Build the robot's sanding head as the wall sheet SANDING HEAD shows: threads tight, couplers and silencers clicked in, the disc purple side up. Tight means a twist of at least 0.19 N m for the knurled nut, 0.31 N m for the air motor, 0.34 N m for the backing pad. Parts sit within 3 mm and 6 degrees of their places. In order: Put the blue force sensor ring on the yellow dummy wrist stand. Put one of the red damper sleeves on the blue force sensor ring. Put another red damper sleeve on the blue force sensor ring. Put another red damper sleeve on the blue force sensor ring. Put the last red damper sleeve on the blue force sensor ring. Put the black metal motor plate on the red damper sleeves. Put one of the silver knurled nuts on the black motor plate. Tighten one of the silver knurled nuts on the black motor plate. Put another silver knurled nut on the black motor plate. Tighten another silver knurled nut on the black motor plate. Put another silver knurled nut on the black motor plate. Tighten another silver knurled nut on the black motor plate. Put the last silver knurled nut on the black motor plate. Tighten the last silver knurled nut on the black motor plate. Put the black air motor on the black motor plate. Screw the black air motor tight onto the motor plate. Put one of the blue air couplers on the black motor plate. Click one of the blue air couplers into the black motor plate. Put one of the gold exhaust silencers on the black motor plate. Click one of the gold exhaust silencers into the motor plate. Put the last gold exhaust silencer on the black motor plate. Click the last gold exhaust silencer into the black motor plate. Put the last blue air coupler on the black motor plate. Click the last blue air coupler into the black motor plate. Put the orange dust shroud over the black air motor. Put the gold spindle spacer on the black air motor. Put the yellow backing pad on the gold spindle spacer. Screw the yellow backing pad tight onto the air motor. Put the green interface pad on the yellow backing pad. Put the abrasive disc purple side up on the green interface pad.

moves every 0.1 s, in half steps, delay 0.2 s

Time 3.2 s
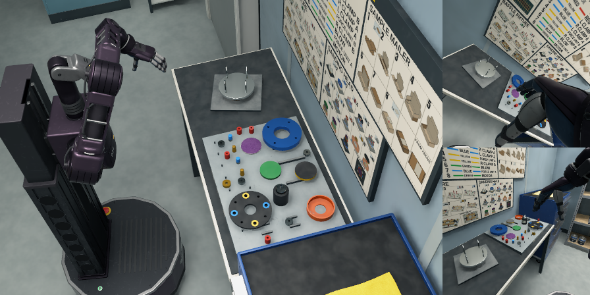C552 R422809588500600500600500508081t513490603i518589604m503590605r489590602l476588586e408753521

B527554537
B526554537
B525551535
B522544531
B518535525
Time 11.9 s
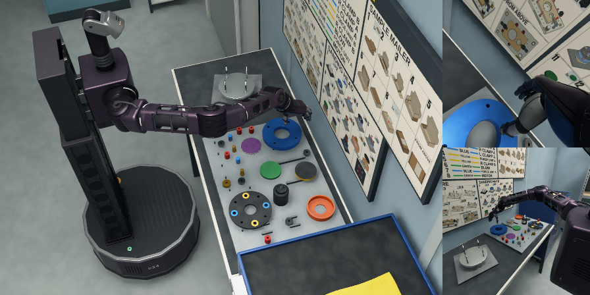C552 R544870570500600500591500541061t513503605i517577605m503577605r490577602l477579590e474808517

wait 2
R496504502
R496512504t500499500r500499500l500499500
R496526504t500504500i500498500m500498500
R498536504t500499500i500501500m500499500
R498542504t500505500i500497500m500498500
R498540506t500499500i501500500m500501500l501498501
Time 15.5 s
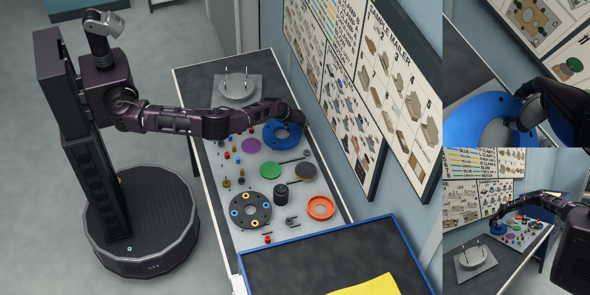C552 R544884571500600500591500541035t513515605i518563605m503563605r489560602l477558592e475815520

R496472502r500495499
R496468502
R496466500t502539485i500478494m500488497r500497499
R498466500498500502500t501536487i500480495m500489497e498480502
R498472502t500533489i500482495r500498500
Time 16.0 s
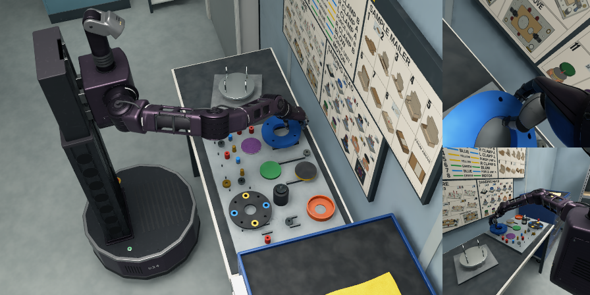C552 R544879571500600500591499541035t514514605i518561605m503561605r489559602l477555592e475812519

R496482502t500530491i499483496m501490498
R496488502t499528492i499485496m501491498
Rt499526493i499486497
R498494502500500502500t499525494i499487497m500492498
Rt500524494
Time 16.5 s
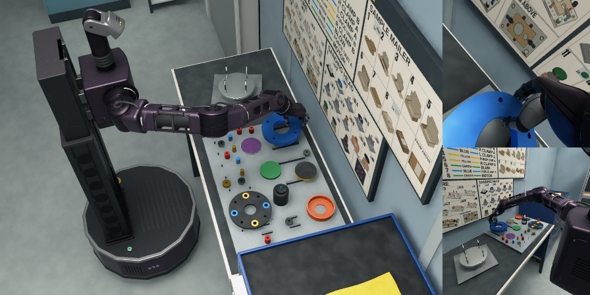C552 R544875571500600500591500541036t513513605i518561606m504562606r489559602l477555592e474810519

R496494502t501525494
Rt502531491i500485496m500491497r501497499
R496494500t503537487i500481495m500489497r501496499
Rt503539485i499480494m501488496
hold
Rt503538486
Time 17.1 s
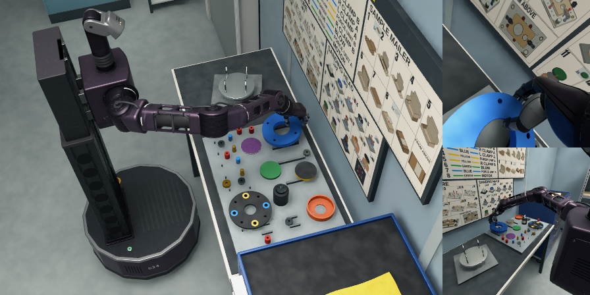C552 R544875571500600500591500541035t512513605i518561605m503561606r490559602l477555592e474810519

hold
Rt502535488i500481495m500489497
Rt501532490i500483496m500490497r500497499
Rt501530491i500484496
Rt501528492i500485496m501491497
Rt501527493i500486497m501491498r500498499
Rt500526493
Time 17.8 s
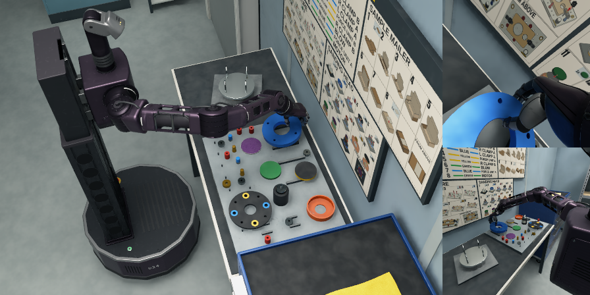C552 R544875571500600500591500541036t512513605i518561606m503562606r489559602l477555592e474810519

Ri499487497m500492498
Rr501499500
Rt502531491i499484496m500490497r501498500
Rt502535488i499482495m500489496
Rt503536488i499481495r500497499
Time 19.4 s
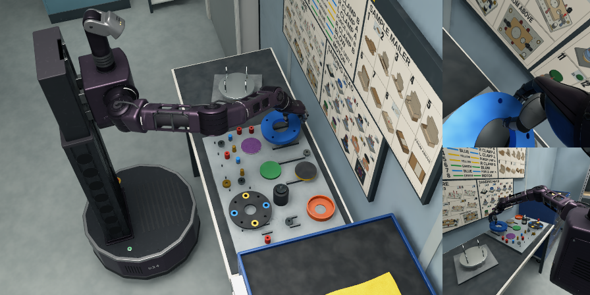C552 R542870572498600499593502537036t512513605i517561606m503562606r489559602l477555592e474806519

R476444526495512508500
R473454534496510506500
R470468544498508504500
R466480549498506504500
R463488555498506506500e501480538
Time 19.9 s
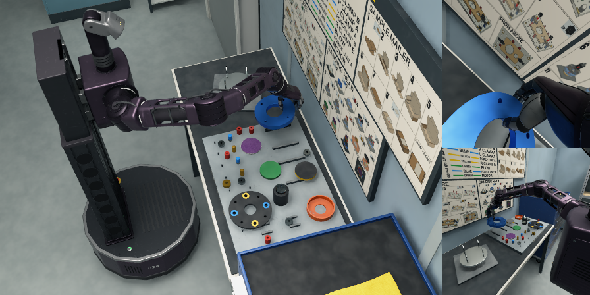C552 R537858579494600498596507528036t512513605i518561606m503562606r490559602l477555592e473798524

R463494559498508506500e500480544
R461496561498508506500t502533490r500498500
R461496557498506504500
R461494557500506504500
R461494557498506504500t502531491i499484496
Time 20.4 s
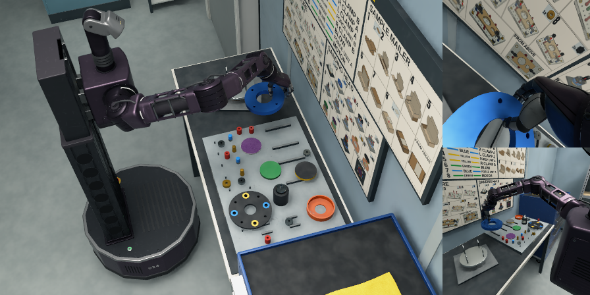C552 R528857593491599497597510522036t512513605i518561606m503562606r490559602l477555592e474794535

R461502559498506504500t502515494i500491497m500494498r500497499l500504500
R463504559500508502500t499482506i501509503m500505502r499499500
R463502557500508502500
R463500557498506502500
R463500559498506504500i500503501e498512548
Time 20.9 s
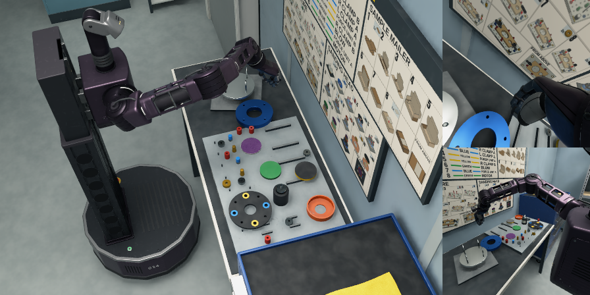C552 R519856608488599497598512515008t513532602i518552604m503554604r490556602l477558592e473792547

R463502559498506504500
R465504557500506502500
R467508554
R470510550
R475512540500500500500
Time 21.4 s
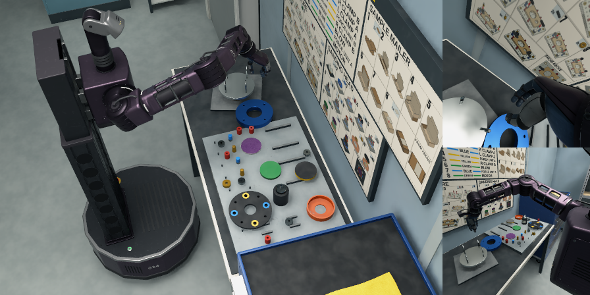C552 R511857622486599496598515510022t512522604i518557605m503557605r489557602l477559592e472794560

R479510532
R486508525
R491502515
R493500507
hold
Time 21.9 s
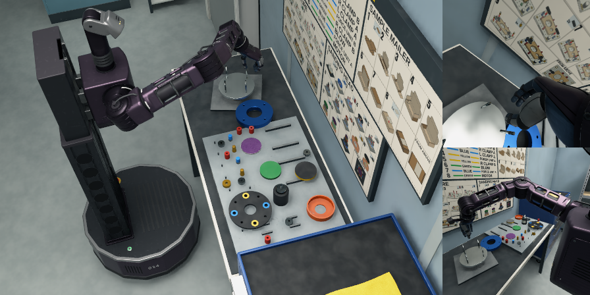C552 R506860631486599496598515510022t512522604i518557605m503557605r489557602l477559592e470796567

hold
hold
hold
R498500500
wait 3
Rt500499500i500501500
Rt500492502i500509502m500505501r501496498l500499499
Rt500481502i501518502m500516502r501483487l503489495
Rt500473500i502526499m501526501r502478473l505478484
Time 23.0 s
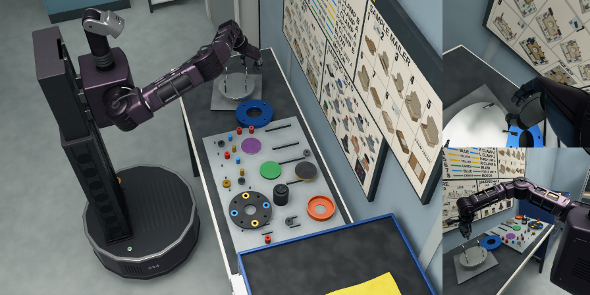C552 R506860631486599496598515510027t512520605i518560606m503558606r489556601l477558592e470797567

Rt501476497i502522497m502526499r502483462l505477470
Rr501493471l503487466
Rr500500483l501496479
Rr500502495
Ri500501500r500501497l500500498
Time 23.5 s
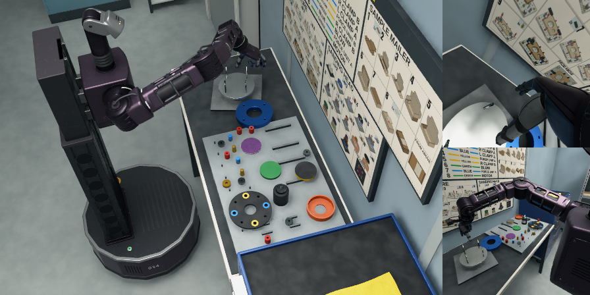C552 R506860631486599496598515510081t513491604i520588605m505588606r492533560l482532556e470797567

R498500498l500500498
R501500492500498498500
R505500482500498496500t500502501i500499501m500498500
R510500471501496492500l500500499
R515502459499494488500t500507502m500499500l500501499
R520502449499492486500t500513502i500496501m500497500r500500499l500501498
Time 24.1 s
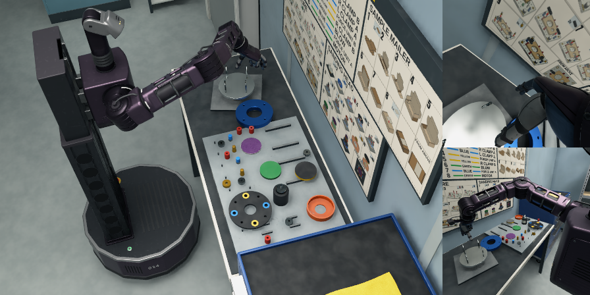C552 R507860629488599496599513511081t513490603i520587605m505588606r492534556l482532551e471796563

R521502446501492486500t500505500i500495500m500496499r500501500l500501499
R521502444499492484500m500496500r500500501e513506437
R521502444499492484500t500499499i500496500m500495500r500500501
R523504446499492484500t500505500r500499500
R520508448501492486500t500516501i500492501m500492500r500500498l501500498
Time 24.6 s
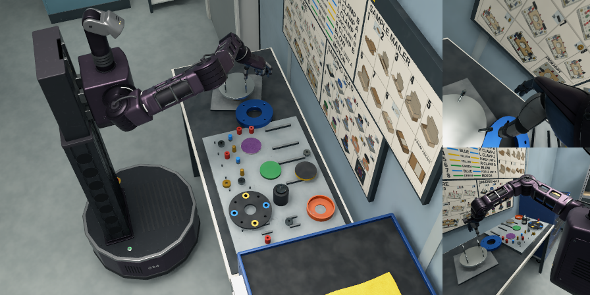C552 R512861616501600496598500518072t513498604i520582605m505583605r492534556l482533550e474795549

R518516453501494488500t500505500i500498500m500498500r500500499l501500500
R515530461501496492500t500510500i500494500m500494500r500501498l500500499
R513544469t500493499i500501499m500499500r500500501l500500501
R510552475t500494500i500500499
R508554479i500502500
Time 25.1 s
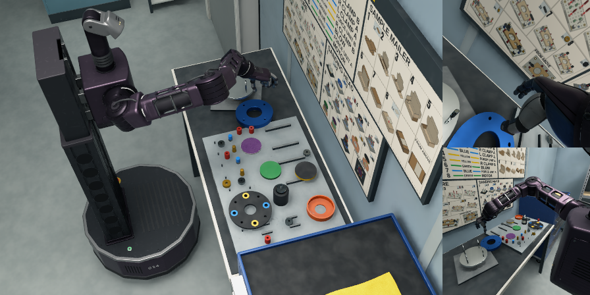C552 R518866603511599497597490523052t513510605i520574606m505575605r492534554l482533549e475798538

R506556480
R505558482
R503554490i500499500
R500550496
R498540500
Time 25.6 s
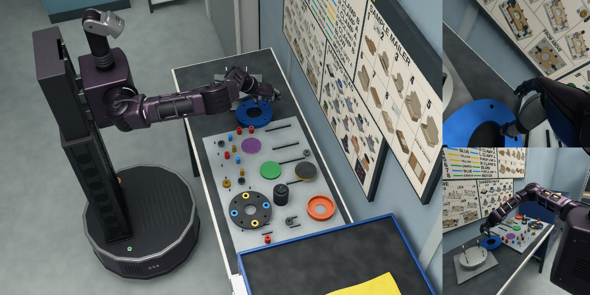C552 R520880598511599497597490523061t513503605i520576606m505576605r492534555l482533550e477807536

R498532500
R498524500
R498516502
R498506502
R498502502
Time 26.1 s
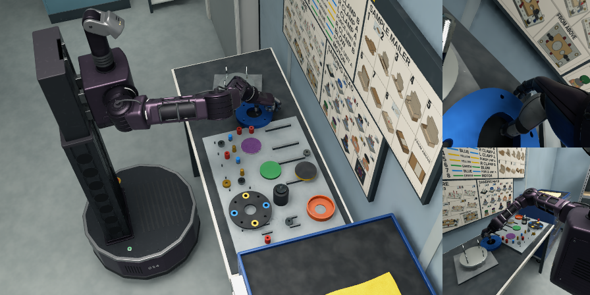C552 R520890598511599497597490523061t513503605i520575605m505576605r492534555l482533550e478813538

hold
hold
hold
Rt500503500i500495500m500495500
hold
Rt500503500i500495500m500495500
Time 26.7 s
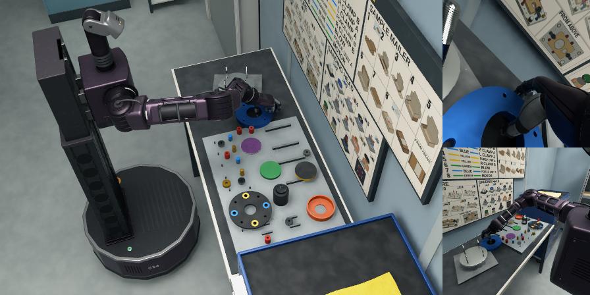C552 R520890598511599497597490523059t513503605i520574605m505575605r492534555l482533550e478813538

Rt500503500i500495500m500495500
Rt500503500i500495500m500495500
Rt500503500i500495500m500495500
Rt500503500i500495500m500495500
Rt500503500i500495500m500495500
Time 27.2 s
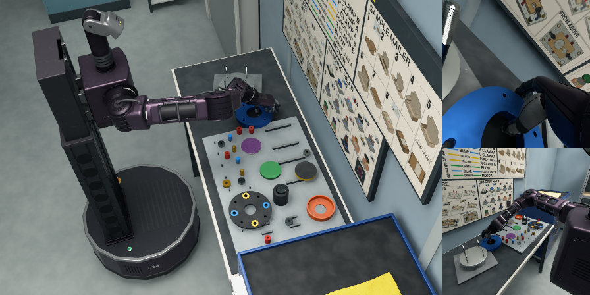C552 R520890598511599497597490523046t513508605i520566605m505566605r492534555l482533550e478813538

Rt500504500i500500499m500498500
Rt500504500i500501500m500501500
Rt500505500i500501500m500501500
Rt500505499
Rt500507499i500496500m500496499
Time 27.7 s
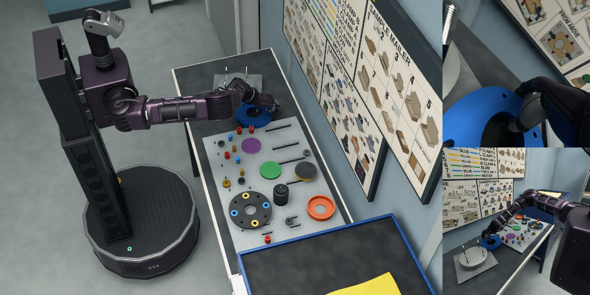C552 R520890598511599497597490523040t513513605i520565605m505565606r492534555l482533550e478813538

Rt501518496i499491498m500490497r500500498l500500498
Rt502527492i499486497m500485495
Rt502528492r500500497
Rt502529491i498486497m499485495l501500498
Rr500500498
Rr500500498l501500498
hold
R498494502t501528491i499485497r500500498l500500498
Rt501527492i499486497m500486496r500500498
hold
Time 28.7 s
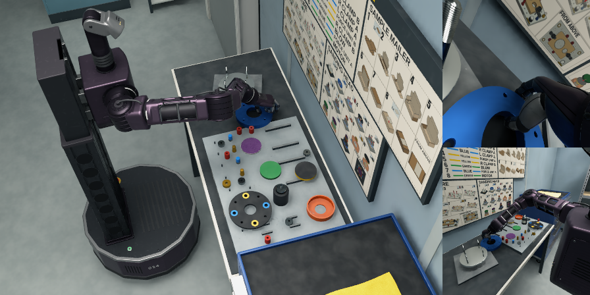C552 R520890598511599497597490523035t513515604i519563605m505563605r492533550l483533545e478813538

hold
R498494502r500501499l500501499
R498492502
R498488502
R498484500
R498480500t501529491i499486497m500485495r499501499l500501499
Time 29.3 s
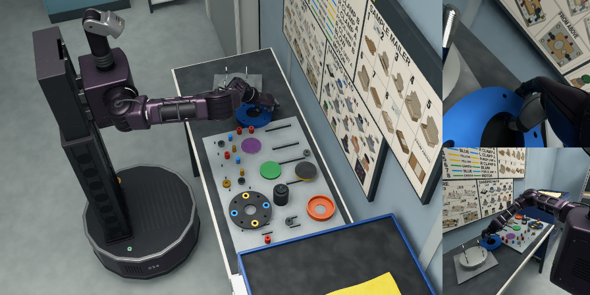C552 R520889598511599497597490523035t513515604i520563605m505563605r492534548l482534544e478813538

R498478500t501533488i499484496m500483494
R498480502t502536486i498482495m500482493
R498480502t502538485i498481495m500481493r500501499
R496480502498500502500
R496484502i498483496m499482494
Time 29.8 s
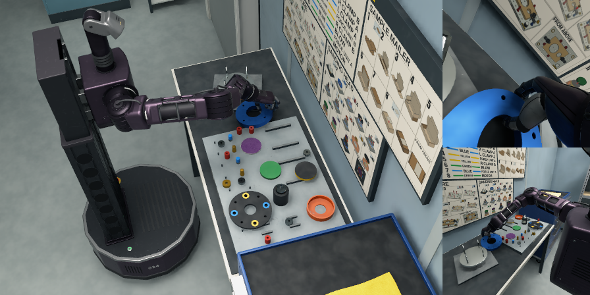C552 R521885598511599497597490523035t513515605i520562605m505562605r491535547l482535543e478810537

R498488502
R498492502
hold
hold
hold
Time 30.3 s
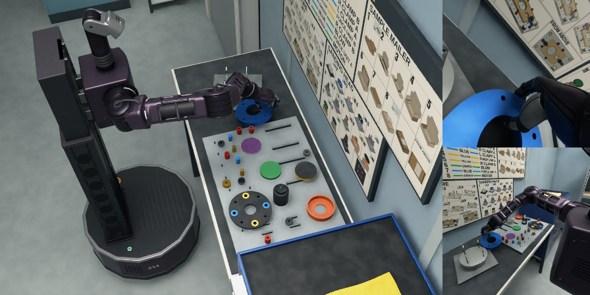C552 R521884598511599496597490523035t513514605i519562605m505562605r491536547l482535543e478809537

hold
hold
R496496500
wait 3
R498494502500500504500
R498492502
R496486500501502506500
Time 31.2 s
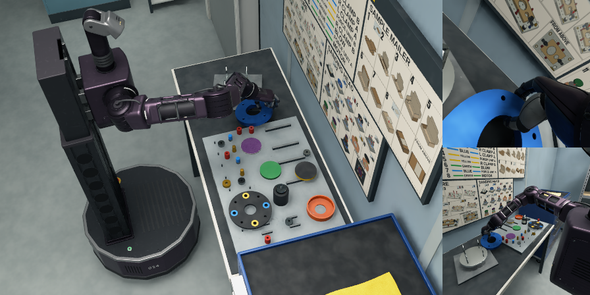C552 R520884598511599496597491523035t513514605i519562605m505562605r491536547l482535543e478809537

R494482498501502506500
R496476498503504508500e496482496
R496472500503504510500e496480496
R496472500503504510500e497480494
R496472498503504510500e497484494
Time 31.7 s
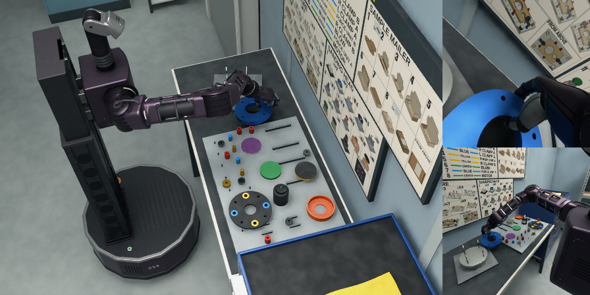C552 R520881597506600498598494521035t513514605i519562605m505562605r491536547l482535543e477807536

R496474498503506510500e497486494
R496474498503504510500e497486494
R496476498503504510500e497488494
R496478498503504508500e497490494
R496482500501504506500e496492496
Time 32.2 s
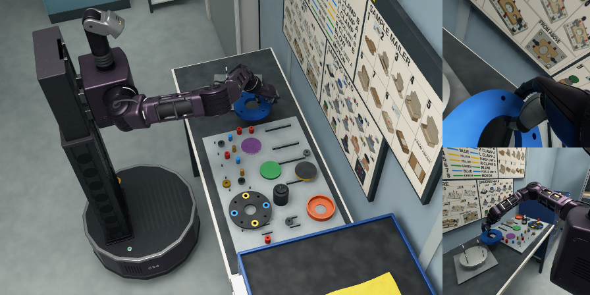C552 R519875597498600502599502517035t512515605i519562605m505562605r491536547l482535543e476802533

R498484500501502506500e498494498
R498488500e498496498
R498490500e500496500
hold
hold
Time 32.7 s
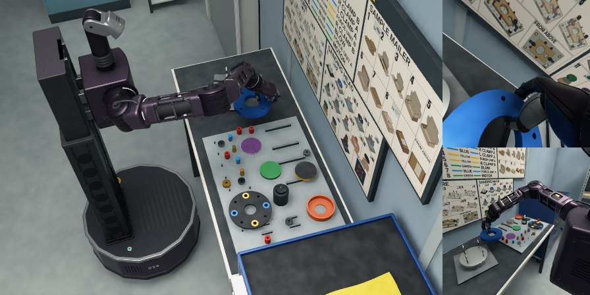C552 R519872596495600503599505515035t512515605i519562605m505562605r491536547l482535543e476801533

hold
hold
R496492502
R496486504
R496478506500502502500
R495470510
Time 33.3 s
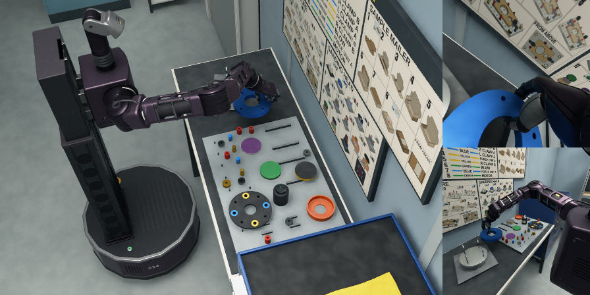C552 R519871597495600503599505515035t512515605i519562605m505562605r491536547l482535543e476801533

R495464512498502502500
R493460511
R493460515
R490464519498500502500
R488472525
